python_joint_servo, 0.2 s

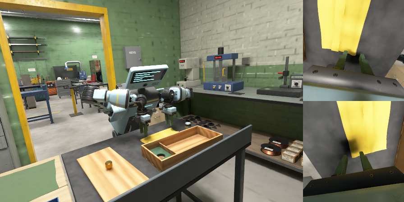R joints -10 135 54 113 118 -78 -31, 472 -235 53, -1 0 -100, 100 -6 -1, 37. L joints 136 10 -83 91 100 -98 -12, 486 -17 55, 0 -1 -100, -100 7 -1, 37. Torso joints 264. Base. Camera 1279 -795 463, -76 61 -21, 63 77 -8
right.servo_j([-0.168, 2.361, 0.936, 1.980, 2.053, -1.355, -0.540])
right.gripper.move(0.037)
left.servo_j([2.370, 0.176, -1.448, 1.586, 1.745, -1.710, -0.204])
left.gripper.move(0.037)
torso.move(0.264)
base.move(0.000, 0.000, 0.000)

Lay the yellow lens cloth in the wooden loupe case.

right.servo_j([-0.185, 2.342, 0.907, 2.023, 2.011, -1.313, -0.511])
left.servo_j([2.334, 0.189, -1.466, 1.634, 1.713, -1.682, -0.186])
